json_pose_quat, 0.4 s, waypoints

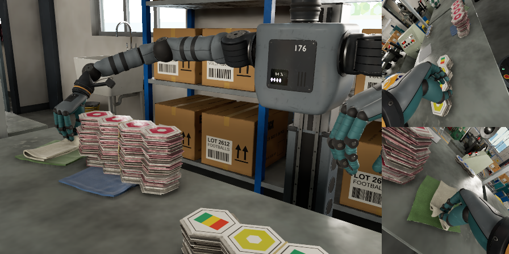R 370 -600 39, 7 1 -100, 99 16 7, 1, tips 17 37 125, 22 54 127, 8 51 126, -13 47 121, -27 49 109. L 430 265 183, 0 0 -100, -42 91 -1, 23, tips 15 -28 124, 21 -66 125, 4 -66 125, -13 -66 122, -28 -68 110. Camera 960 382 369, -74 -62 -27, -64 77 0
{"right": {"position": [0.370, -0.600, 0.039], "rotation": [0.022, 0.649, 0.760, 0.025], "gripper": 0.001, "thumb": [0.017, 0.037, 0.125], "index": [0.022, 0.054, 0.127], "middle": [0.008, 0.051, 0.126], "ring": [-0.013, 0.047, 0.121], "little": [-0.027, 0.049, 0.109]}, "left": {"position": [0.430, 0.265, 0.183], "rotation": [0.001, -0.215, 0.977, -0.003], "gripper": 0.023, "thumb": [0.015, -0.028, 0.124], "index": [0.021, -0.066, 0.125], "middle": [0.004, -0.066, 0.125], "ring": [-0.013, -0.066, 0.122], "little": [-0.028, -0.068, 0.110]}}

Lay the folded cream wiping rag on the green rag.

{"right": {"position": [0.360, -0.602, 0.049], "gripper": 0.043, "thumb": [0.015, 0.016, 0.124], "index": [0.021, 0.078, 0.125], "middle": [0.004, 0.076, 0.125], "ring": [-0.013, 0.070, 0.122], "little": [-0.028, 0.076, 0.110]}, "left": {"little": [-0.028, -0.067, 0.110]}}
